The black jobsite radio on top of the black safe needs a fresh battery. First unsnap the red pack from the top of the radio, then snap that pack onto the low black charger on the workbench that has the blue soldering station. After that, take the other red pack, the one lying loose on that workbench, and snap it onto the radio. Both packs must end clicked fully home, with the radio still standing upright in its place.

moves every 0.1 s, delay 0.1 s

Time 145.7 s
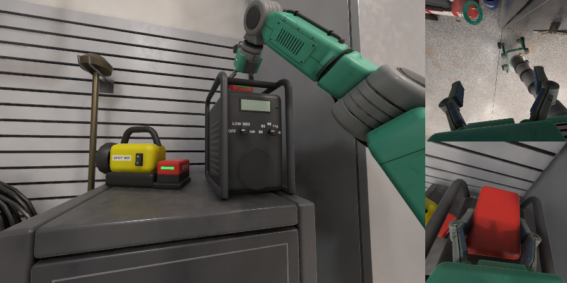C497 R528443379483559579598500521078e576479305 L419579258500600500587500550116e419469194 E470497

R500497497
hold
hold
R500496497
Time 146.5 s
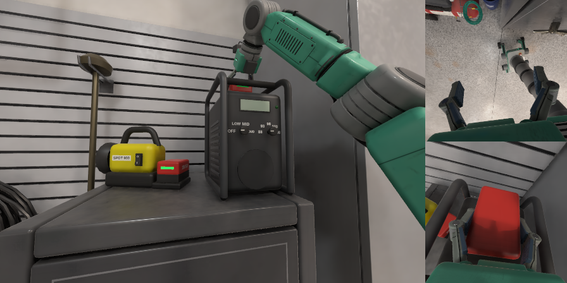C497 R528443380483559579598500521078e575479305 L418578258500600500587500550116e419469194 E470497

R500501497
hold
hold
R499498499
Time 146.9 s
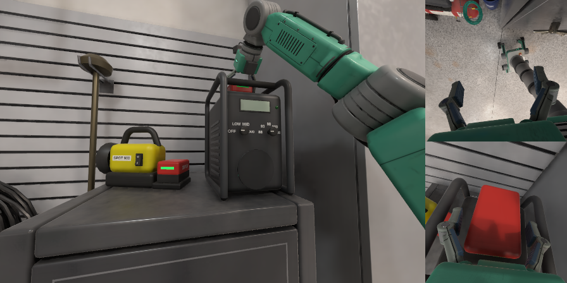C497 R528444380483559579598500521108e576480305 L418579258500600500587500550116e419469194 E470497

R499495498501500500500
R499491496502500500500
R500483494505500501500
R501476493508500502504
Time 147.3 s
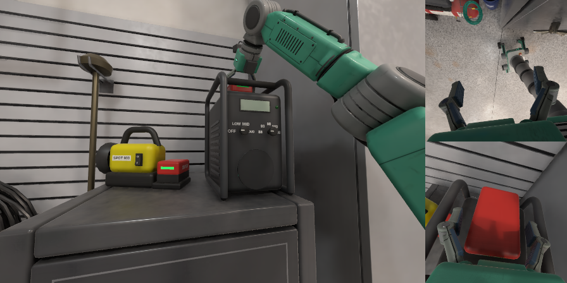C497 R528443379483558579598500521108e575479304 L418579258500600500587500550116e419469194 E470497

R502470488510500502500
R502468483511500502508
R503466477513500503500
R505467472514500503500
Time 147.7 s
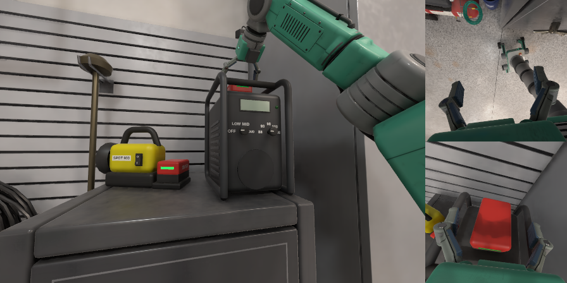C497 R528432376481547586598500521116e575476300 L418579258500600500587500550116e419469194 E470497

R508470469513500503500e519498491
R508475470511500502500
R505481477509500502500
R502486485506500501500
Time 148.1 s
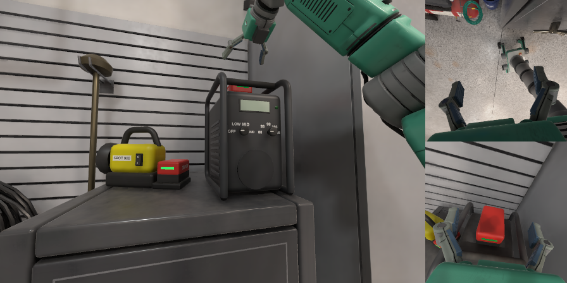C497 R531420365480530593598500521116e583475296 L418579258500600500587500550116e419469194 E470497

R501493492503500501500
hold
hold
hold
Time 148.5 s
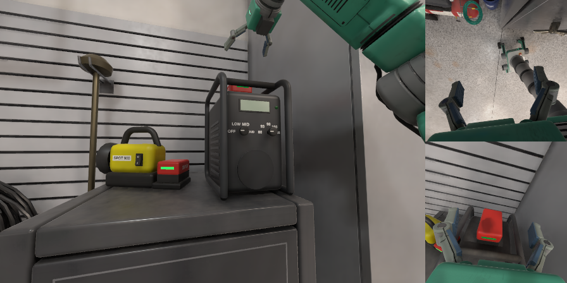C497 R532417361480525595598500521116e585475294 L418579259500600500587500550116e419469194 E470497

hold
hold
hold
R500498499
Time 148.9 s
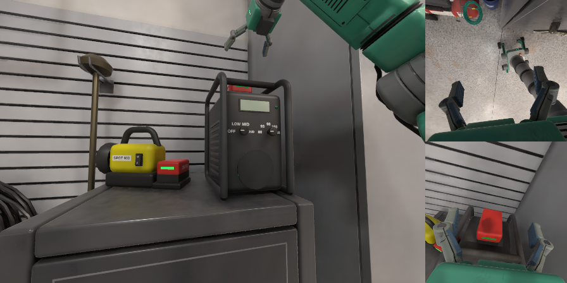C497 R532417361480525595598500521116e585475294 L418579259500600500587500550116e419469194 E470497

hold
hold
hold
hold
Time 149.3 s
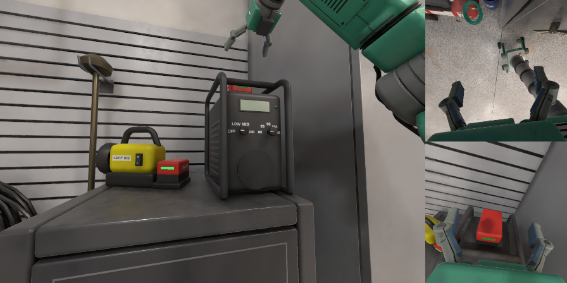C497 R532417362480525595598500521116e585475294 L418579259500600500587500550116e419469194 E470497

hold
hold
hold
hold
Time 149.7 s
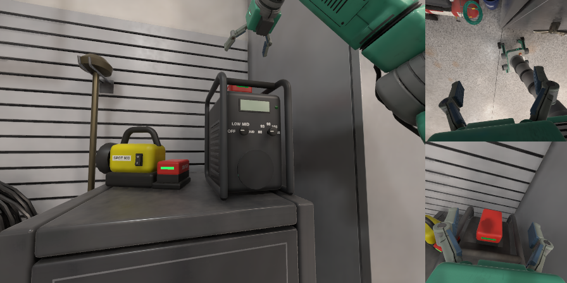C497 R532417362480525595598500521116e585475294 L418579259500600500587500550116e419469194 E470497

hold
hold
hold
hold
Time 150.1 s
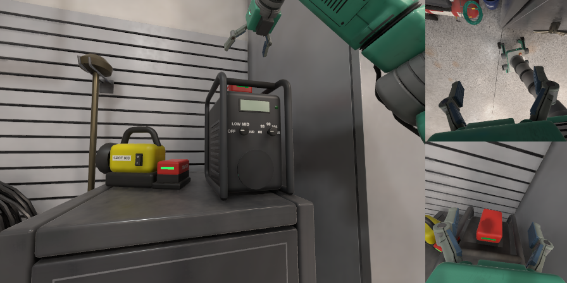C497 R532417362480525595598500521116e585475294 L418579259500600500587500550116e419469194 E470497

hold
hold
hold
hold
